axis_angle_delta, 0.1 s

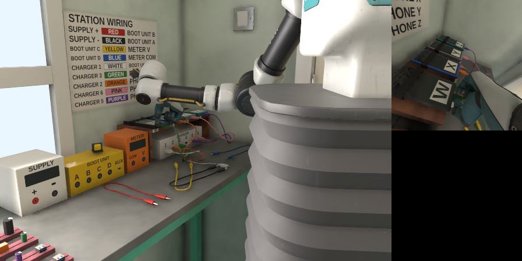R 399 -570 114, 23 -15 -96, -59 -81 -1, 1, tips 14 36 105, 18 58 110, 7 45 63, -10 43 56, -22 42 51. Base. Camera 199 522 361, 8 -97 -23, -100 -8 0

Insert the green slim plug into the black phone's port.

position: 0.0 0.0 0.1; rotation: 0.05 -0.74 0.67 0.1; gripper: 0.6; thumb: 0.0 -0.4 0.0; index: 0.0 0.4 0.0; middle: 0.0 0.0 0.0; ring: 0.0 -0.1 0.1; little: 0.0 0.0 0.0
